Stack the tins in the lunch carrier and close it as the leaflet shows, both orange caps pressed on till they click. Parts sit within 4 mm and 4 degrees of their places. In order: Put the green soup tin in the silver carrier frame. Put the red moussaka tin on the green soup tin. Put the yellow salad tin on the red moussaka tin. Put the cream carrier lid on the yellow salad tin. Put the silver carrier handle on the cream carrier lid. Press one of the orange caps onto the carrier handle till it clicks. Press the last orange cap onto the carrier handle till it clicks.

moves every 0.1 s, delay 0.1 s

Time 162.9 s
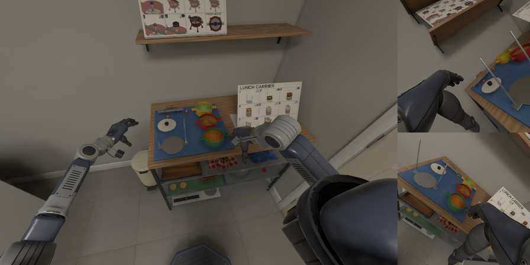C546 R540618340498600500476499597096t515488623i521606624m504606625r487607622l472604602e604605276 L416636378516580557478560423096t515512623i521394624m504394625r487393622l472396602e399614252

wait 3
L501499499
hold
hold
L500499499
R500500500t500504501i500496501m500495500r500495500l500497502
R498503506t500511501i500488501m500488500r500488500l500491505
R495507514501500500500t500511501i500487501m500488500r500488500
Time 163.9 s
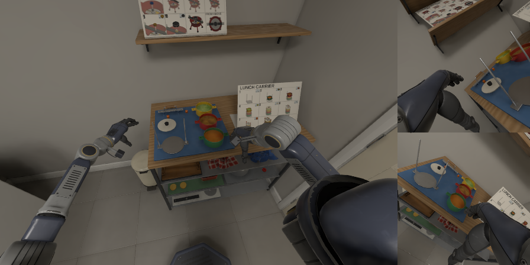C546 R540618340498600500476499597096t515489623i521604625m504605625r487605622l472604603e604605276 L416636378516580557478560423096t515512623i521394624m504394625r487393622l472396602e399614252

R492513524504499501500t500512500i500489500m500488500r500488500l501491504
R491517532506498502500t500511500i500489500m500488500r500488500l501490503
R490520537510498502500t500512500i500489500m500488500r500488500l500490502e490511501
R489523538513497503500t500512500i500489500m500488500r500488500l500488501e489514496
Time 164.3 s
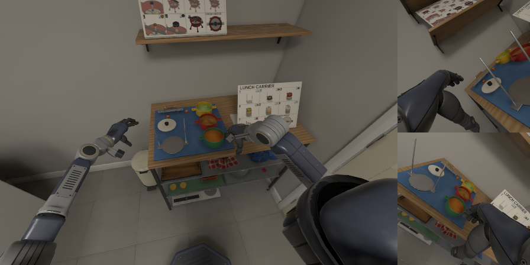C546 R537623351497600505475495597069t515504624i521588626m504589625r488589622l473591608e601608279 L416636379516580557478560423096t515512623i521394624m504394625r487393622l472396602e399614252

R489525538515496504500t500511500i500489500m500488500r500488500l500488500e486518492
R490526537515496504500t500510500i500488500m500488500r500488500l500489500e484519491
R490528535515497504500t500509500i500494500m500495500r500495500l500491500e483517493
R490531534514497504500t500508500i500494500m500495500r500495500l500496500
